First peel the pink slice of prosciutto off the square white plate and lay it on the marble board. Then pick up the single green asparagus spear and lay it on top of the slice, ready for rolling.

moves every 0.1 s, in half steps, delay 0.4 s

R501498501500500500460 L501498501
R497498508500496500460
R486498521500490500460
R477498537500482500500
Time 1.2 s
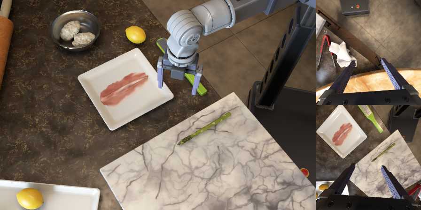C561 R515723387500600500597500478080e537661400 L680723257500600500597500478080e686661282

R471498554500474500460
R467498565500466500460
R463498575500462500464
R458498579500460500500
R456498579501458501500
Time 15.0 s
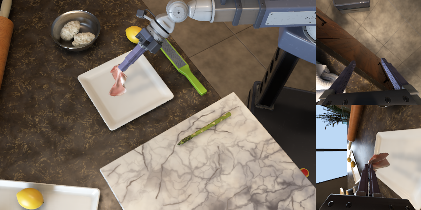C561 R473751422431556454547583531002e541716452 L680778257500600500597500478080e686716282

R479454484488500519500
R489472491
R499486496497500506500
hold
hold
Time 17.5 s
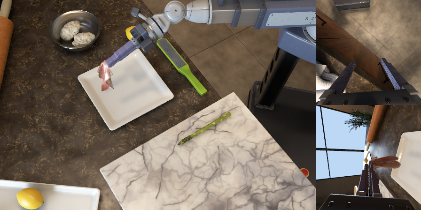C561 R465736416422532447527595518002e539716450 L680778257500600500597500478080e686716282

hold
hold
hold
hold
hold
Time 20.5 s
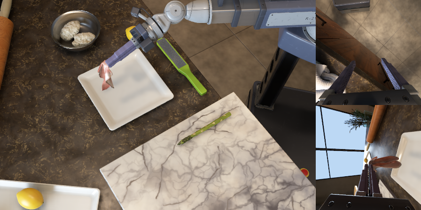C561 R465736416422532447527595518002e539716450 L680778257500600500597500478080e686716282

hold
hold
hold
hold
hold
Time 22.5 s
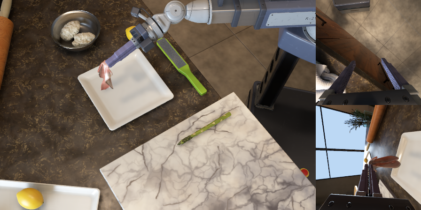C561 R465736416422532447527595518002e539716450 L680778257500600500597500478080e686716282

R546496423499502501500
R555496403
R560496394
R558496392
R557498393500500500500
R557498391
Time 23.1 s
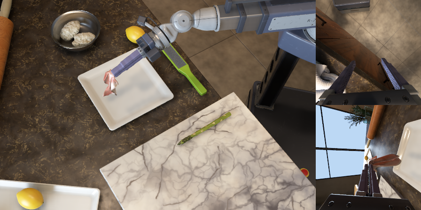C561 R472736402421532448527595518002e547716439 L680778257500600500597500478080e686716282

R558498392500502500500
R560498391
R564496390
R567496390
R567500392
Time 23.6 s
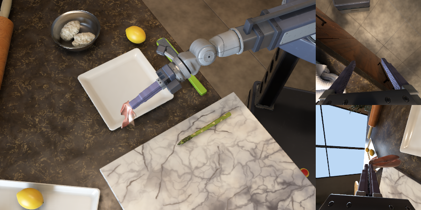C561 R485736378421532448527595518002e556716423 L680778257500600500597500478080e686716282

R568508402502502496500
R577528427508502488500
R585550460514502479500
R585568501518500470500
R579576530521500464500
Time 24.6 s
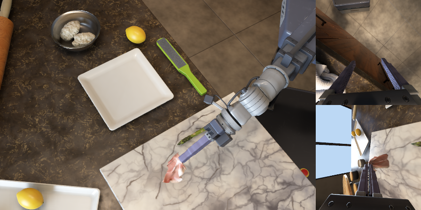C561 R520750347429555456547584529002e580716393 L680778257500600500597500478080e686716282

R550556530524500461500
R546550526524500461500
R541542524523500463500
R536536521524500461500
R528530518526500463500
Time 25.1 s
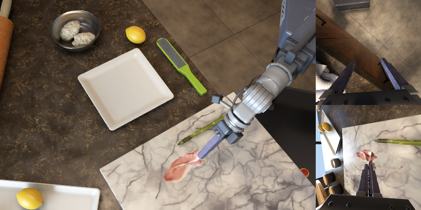C561 R535767356451582469569558544002e583716395 L680778257500600500597500478080e686716282

R521522514524500464500
R514516512523500466500
R510508507518500470500
R505502506515500475500
R504500504509500486500
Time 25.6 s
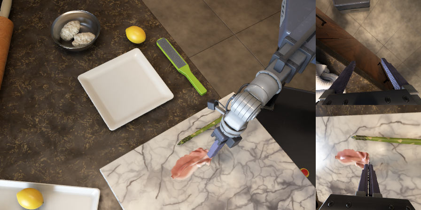C561 R544777361480597488582524552002e575716388 L680778257500600500597500478080e686716282

hold
L501498501
hold
hold
R503498503500500500532
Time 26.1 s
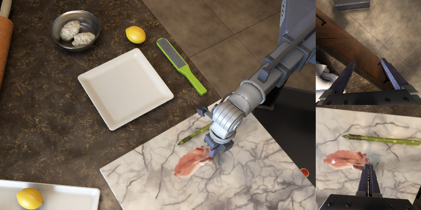C561 R545778363500600500585500553002e563716381 L680778257500600500597500478080e686716282

R505498506
R510498507
R511498509
R511498509
R511498506499500501500
R507498505495500507500
R506496503489500515500
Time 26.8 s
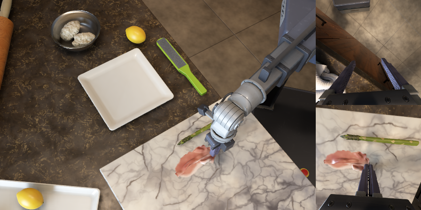C561 R546778364500600500585500553002e564716381 L680778257500600500597500478080e686716282

R506492503483500526500
R506486503480500532500
R504480502477500534500
R500474500477500534500
R493468493477500534500
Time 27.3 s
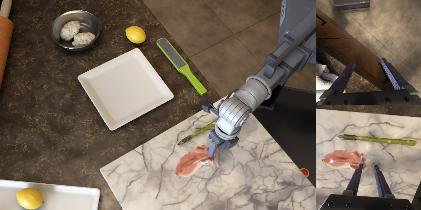C561 R548778365493600495584508553034e572716387 L680778257500600500597500478080e686716282

R485464487479496533500
R477468486485486528500
R475478493492476518500
R480494508501466507500
R491504519507462499500
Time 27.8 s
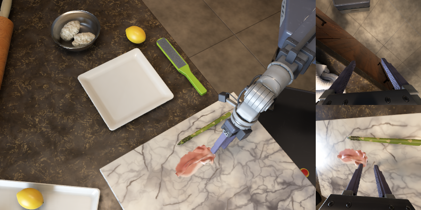C561 R548774365468592479578538549034e585716396 L680778257500600500597500478080e686716282

R499510528509462495500
R504510531509462492500
R506508530507460493500
R506506530506458495500
R504506529506458495500
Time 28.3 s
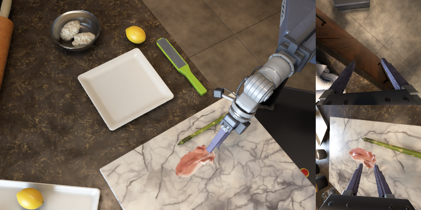C561 R544770364463587467561549562034e585716403 L680778257500600500597500478080e686716282

R500504527503460494500
R496502522502460496500
R492500521500460494500
R491498519499458496500
R489496518497460497500
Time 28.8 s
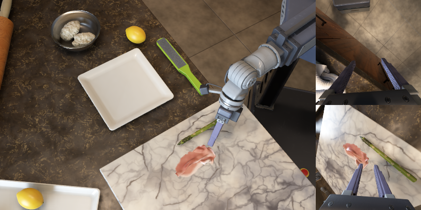C561 R545773372482591462536542584034e575716411 L680778257500600500597500478080e686716282

R492496518497458497500
R493494520494458497500
R493492520493460495500
R493490520492460497500
R492490515492464497500
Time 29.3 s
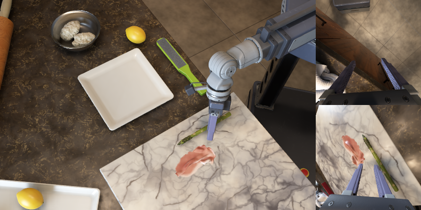C561 R543773377497591458510542590034e566716415 L680778257500600500597500478080e686716282

R495492510494476500500
hold
hold
hold
hold
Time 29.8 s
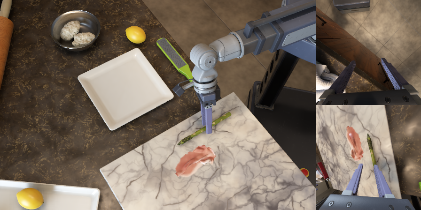C561 R541771381514588455481547586034e555716420 L680778257500600500597500478080e686716282

hold
hold
R500498500
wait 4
R501498499499500499500
hold
hold
R501498501500500500500
hold
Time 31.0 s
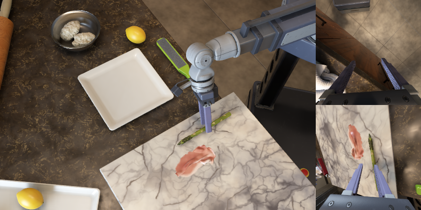C561 R540771381516588455477548585034e553716420 L680778257500600500597500478080e686716282

hold
R500498500
hold
hold
hold
R501498499
R501498499501498499500
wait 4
R501498499
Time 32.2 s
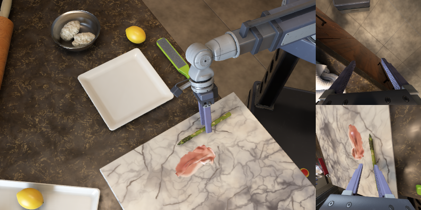C561 R540771381517588455477548585034e553716419 L680778257500600500597500478080e686716282

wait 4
R503496500499500499500
hold
hold
hold
R501508507508498506500
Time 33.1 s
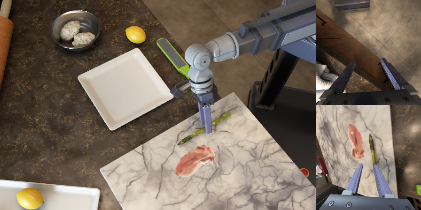C561 R540771381517588456477547585034e553716419 L680778257500600500597500478080e686716282

R499516514515498511500
R501522516523496517500
R500524511528492518500
R500522506532488517500
R500518503533486516500
R501514501533486516500
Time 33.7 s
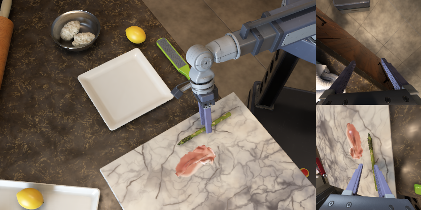C561 R540772382515590460475543587034e554716418 L680778257500600500597500478080e686716282

R503508500533486513500
R503504500528488510500
R500500500520490507500
hold
R501498501504498502500
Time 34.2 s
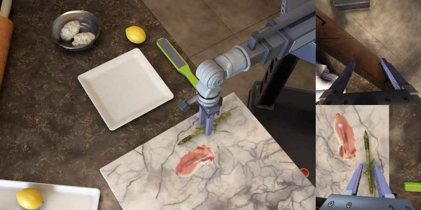C561 R540778384504599488461512591034e560716403 L680778257500600500597500478080e686716282

R501498501
hold
hold
hold
R500498500500500500476
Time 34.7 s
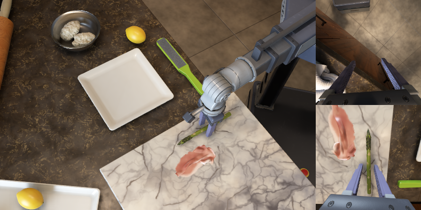C561 R540778384500600500455500590034e561716399 L680778257500600500597500478080e686716282

hold
hold
hold
hold
hold
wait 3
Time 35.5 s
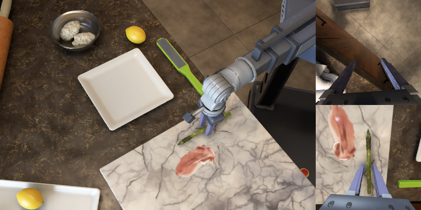C561 R540778384500600501455499590017e560716398 L680778257500600500597500478080e686716282

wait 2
R501498501507500505500
R501496501515500508500
R500492500525500512500
R500488500530502515500
R499482496535502517500
R496476490535504517500
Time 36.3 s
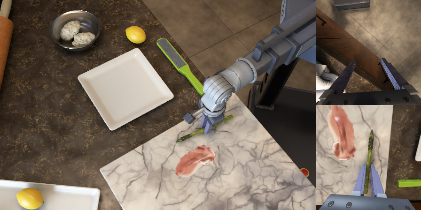C561 R540778384498600503456496589013e561716398 L680778257500600500597500478080e686716282

R491472476535508514500
R488470460532512514500
R482472448526514511500
R477476442521518508500
R473484438513520505500
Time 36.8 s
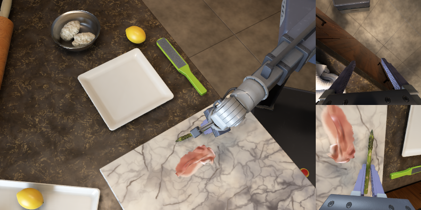C561 R540775382486594530460467585013e566716384 L680778257500600500597500478080e686716282

R470492435504522502500
R472508434492522500500
R475520434479520495500
R484526453469514493500
R493528474464508493500
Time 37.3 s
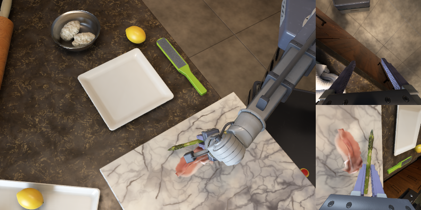C561 R534770369486586548475449582013e560716360 L680778257500600500597500478080e686716282

R499524493461504493500
R501520499462502494500
R500512500469500496500
R500506500476500498500
R500502500487500498500
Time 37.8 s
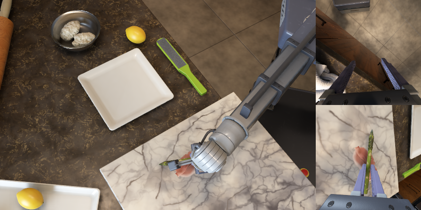C561 R529775357495595531484469594013e549716355 L680779257500600500597500478080e686716282

hold
hold
R503498500500500500516
hold
R501498501
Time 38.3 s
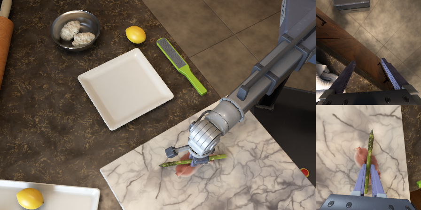C561 R529778357499599511484489598013e548716368 L680778257500600500597500478080e686716282

hold
hold
hold
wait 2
R501494501 L501494501
R501482501e501484501 L501482501e500484500
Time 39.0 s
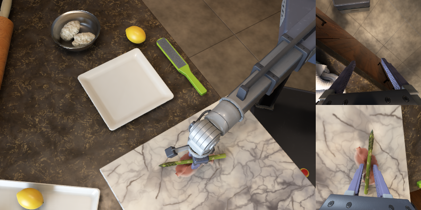C561 R529778357499599511484489598029e548716368 L680778257500600500597500478080e686716282

R501466501e500468500 L501466501e500468500
R501448501e501458499 L501448501e500458500
R500436500e502452496 L501436501e500452500
R501434499e502450496 L500434500e500450500
R503434500e501452499 L500434500e500452500
R501436501e501452501 L500436500e500452500
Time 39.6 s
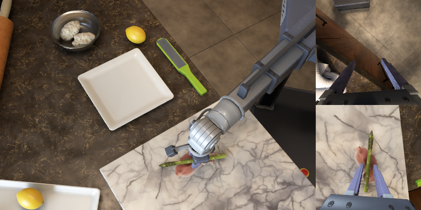C561 R529775357499599511484489598029e548713368 L680776257500600500597500478080e686713282

R501438501e501452501 L501438501e500452500
R501446501e500452503 L501446501e500452500
R501460501e501462504 L501460501e500462500
hold
hold
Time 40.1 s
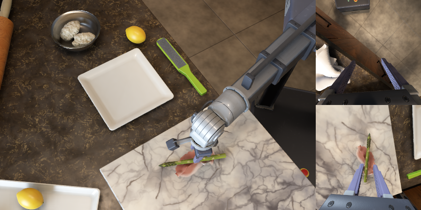C561 R529763357499599512484488598029e548700367 L680763257500600500597500478080e686700282

hold
hold
hold
hold
hold
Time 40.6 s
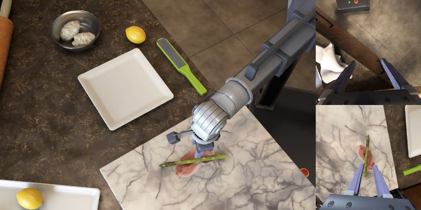C561 R529756357499599511484489598029e548693368 L680756257500600500597500478080e686693282

hold
hold
hold
hold
hold
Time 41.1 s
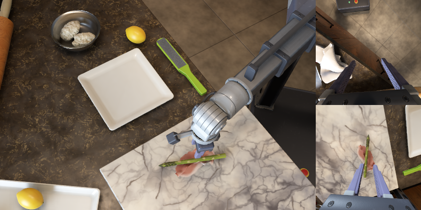C561 R529756357499599511484489598029e548693368 L680756257500600500597500478080e686693282

hold
hold
hold
hold
hold
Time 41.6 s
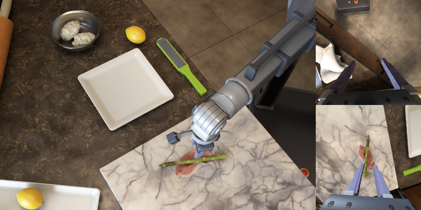C561 R529756357499599511484489598029e548693368 L680756257500600500597500478080e686693282

done
